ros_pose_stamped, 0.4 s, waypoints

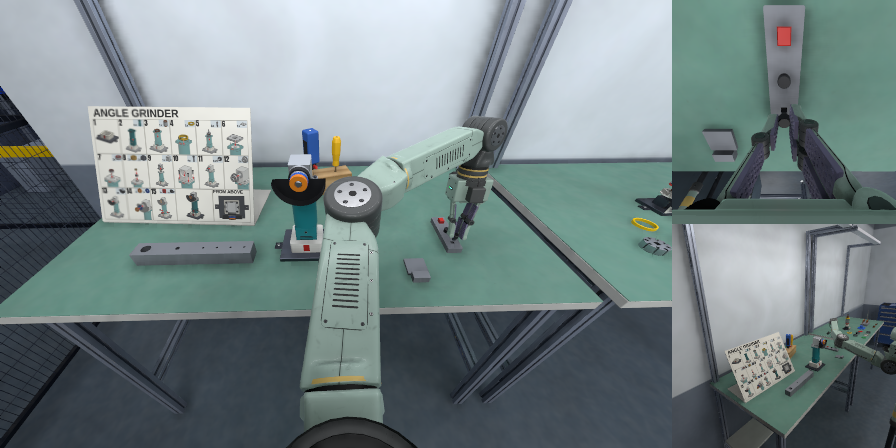R 780 -232 58, -18 -3 -98, 17 -99 0, 14. Base. Head 9 39. Camera 241 13 482, 77 12 -63, 15 -99 0
pose: {position: {x: 0.7803, y: -0.2320, z: 0.0576}, orientation: {x: 0.992, y: 0.086, z: -0.089, w: 0.008}}
gripper: {position: 0.0137}
base: {forward: 0.0000, left: 0.0000, turn_left: 0.000}
head: {pan: 0.149, tilt: 0.679}

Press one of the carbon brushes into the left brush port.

pose: {position: {x: 0.6955, y: -0.1483, z: 0.1391}, orientation: {x: 0.996, y: -0.087, z: -0.021, w: -0.005}}
gripper: {position: 0.0000}
base: {forward: 0.0000, left: 0.0001, turn_left: 0.000}
